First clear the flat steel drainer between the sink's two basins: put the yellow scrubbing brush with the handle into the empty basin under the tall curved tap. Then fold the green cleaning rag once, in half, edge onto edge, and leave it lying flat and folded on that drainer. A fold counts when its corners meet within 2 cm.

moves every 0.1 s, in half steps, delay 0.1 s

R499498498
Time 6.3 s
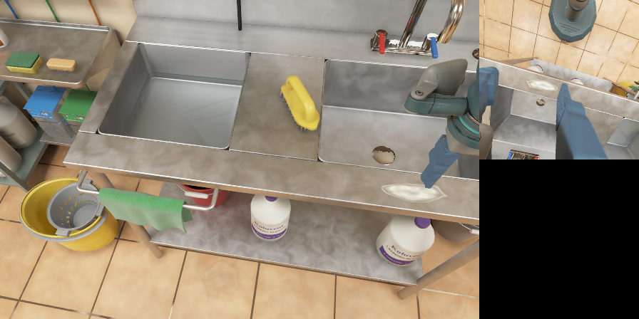C559 R576636318501600501401500516090e561516242

R489502512502498499500
R475508534504492499496
R456518559506486498500
R442524578507482500500
R434526588509480499500
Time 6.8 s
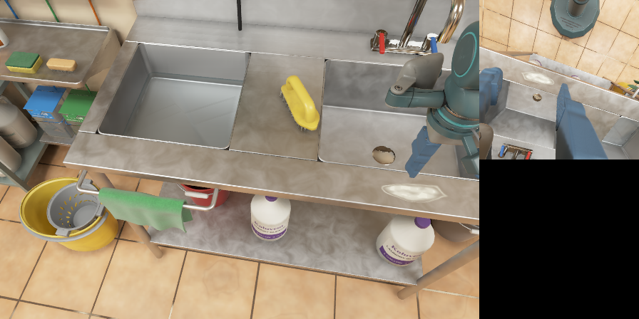C559 R568640329501600504400501508086e559520250

R434526591509480499495
R434526591510480500500
R435526593512480499500
R435526593512480499497
R432526592512480499495
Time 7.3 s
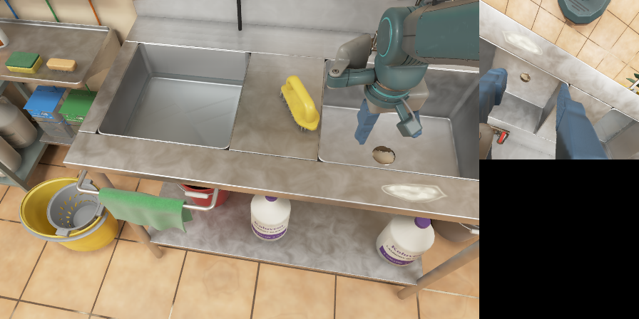C559 R552647352501599511400502491078e552530266

R432526592510478500500
R435526593512478499497
R435526593512480499500
R435526593512480499500
R436526590510480500500
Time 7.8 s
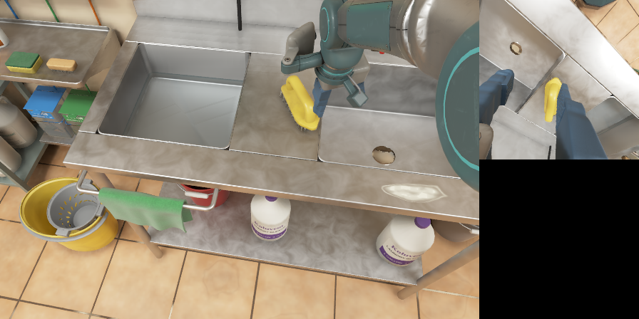C559 R534655378500598519404505472073e544545281

R439524588510480500497
R449520574510484500500
R462514555510486500500
R478506532
hold
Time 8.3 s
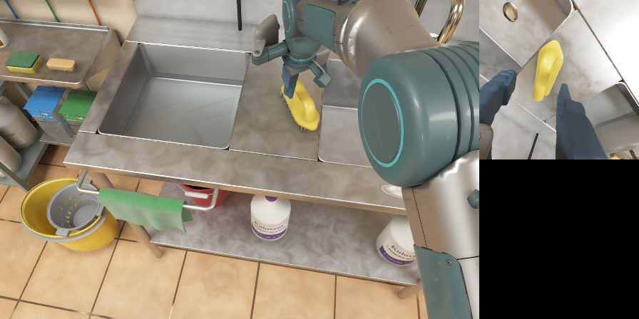C559 R523659393498597524408507462070e539560290

hold
hold
hold
hold
hold
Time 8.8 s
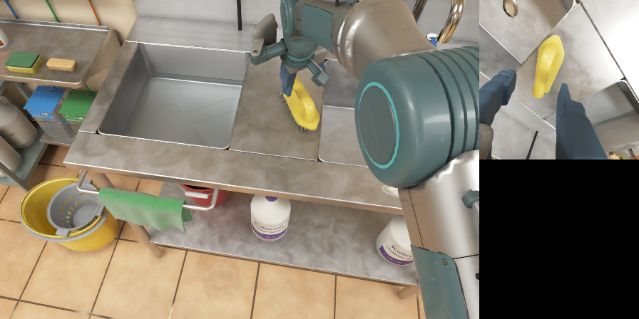C559 R523659393497597524408507462070e539560290

R502496496
R504494495
hold
hold
hold
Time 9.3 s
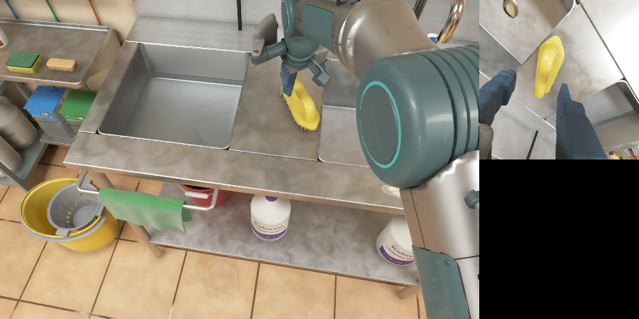C559 R523659393497597524408507462070e539559290

R508514504500504500500
R513532508498508501500
R518544512499510503500
R519538514501510502491
R520530511501506502500
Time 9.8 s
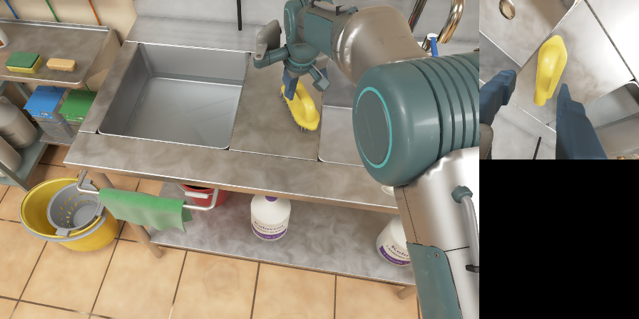C559 R526666396498597524406506468070e540565294

R518526509500502500485
R518520509
R516518506
R511508502
hold
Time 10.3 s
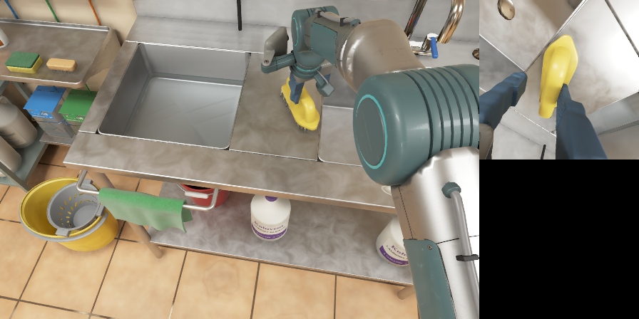C559 R530672398498597524405506468055e542571296

R503498498
R503498498501500502460
R503498498501500502460
R502496496500500500460
R501496497500500500460
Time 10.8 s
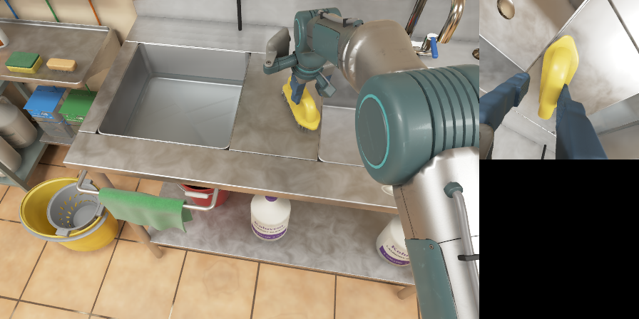C559 R530672398498597524405506468025e542570296

R499496498500500500471
hold
hold
R502496496
hold
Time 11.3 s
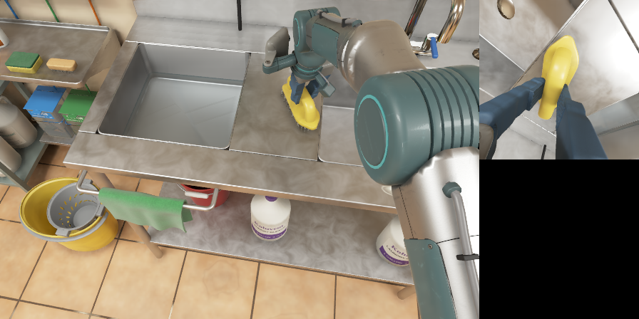C559 R530672398498597524405505468025e542571296

hold
hold
R503468498
R512442497
R548438489502494499500
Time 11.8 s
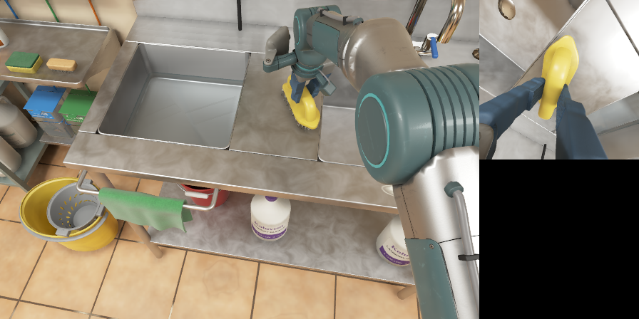C559 R531665398498597524405506468025e542568295

R587462479500486500500
R612484477501482502500
R618494478500482500500
R616500474499482498500
R616502474499482498500
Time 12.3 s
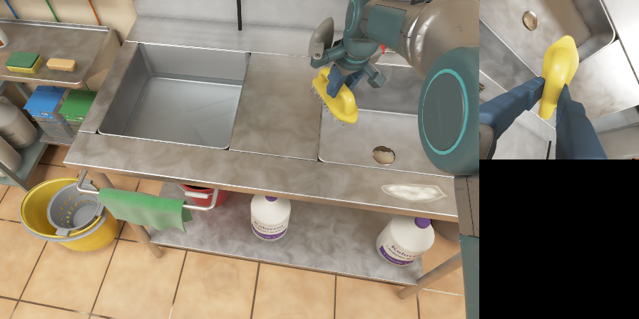C559 R559663393494597524411506454025e556560292

R613516474500482500500
R603536478500482500500
R569568484
R535596491499496498500
R509614496
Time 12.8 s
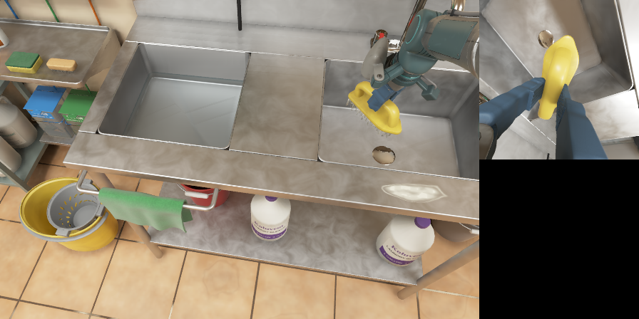C559 R577676389491597522416505445025e568566293

R501616497
R499614496
R499614496
R501612497
R501606497
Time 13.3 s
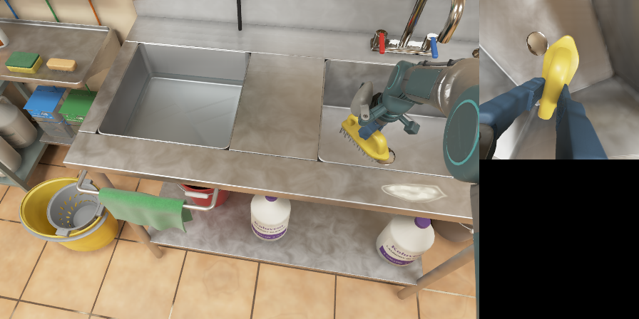C559 R577709389492597522416505445025e569585300

R499582498
R499556498
R499526498
hold
hold
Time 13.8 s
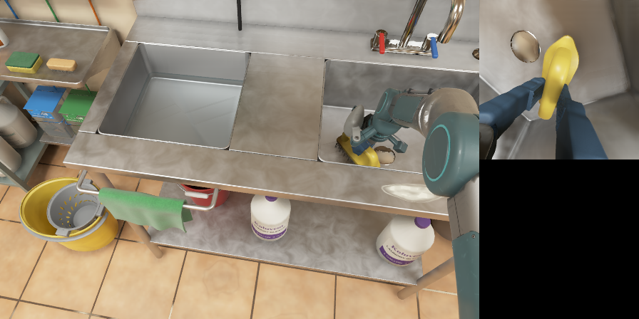C559 R577720389492597522416506445025e570596302

R499496496
hold
R501500497
R499504498
R499508498
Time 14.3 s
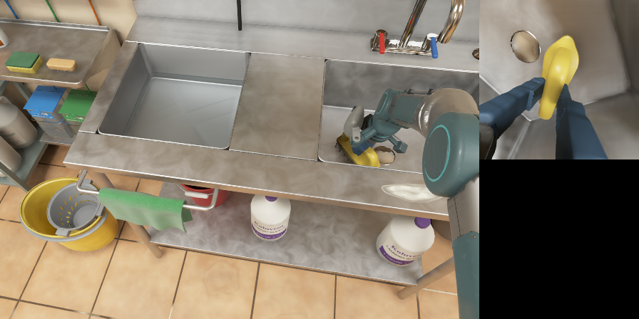C559 R577720389492597522416506445025e570596302

R499508498
R501508497
R501508497
R501508497
R501508497
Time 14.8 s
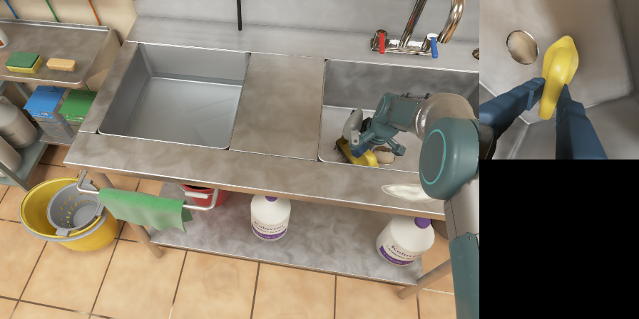C559 R577723389492597522416506445025e570599303

R501496497
hold
hold
hold
hold
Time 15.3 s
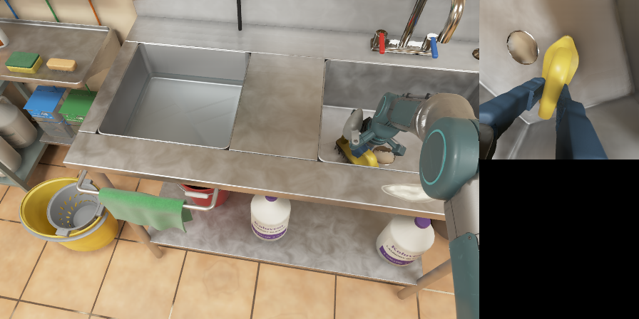C559 R577723389492597522416506445025e570598303

hold
R499496498501500502530
hold
hold
hold
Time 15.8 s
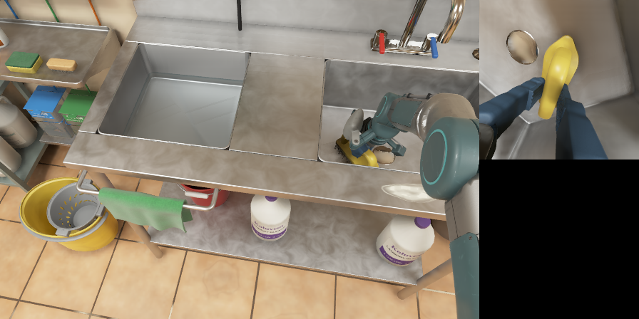C559 R577723389491597523416505445054e570598303

hold
hold
R497494495
R492484491
R489468491
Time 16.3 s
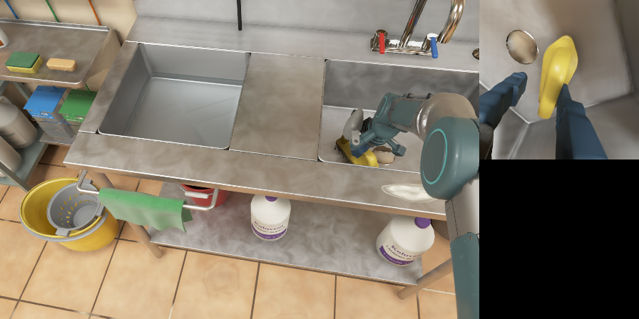C559 R576721389491597523416505445055e570597303

R493446493
R498430497
R500414500
R501402497
R501388497
